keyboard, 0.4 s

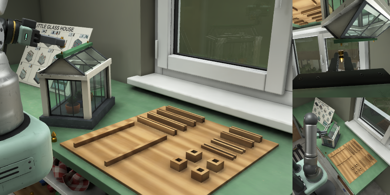R -261 156 985, 84 28 47, -48 0 87, 14. Camera 1209, 0 32 95, 100 0 0

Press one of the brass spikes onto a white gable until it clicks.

> a3 f4 w1 x14
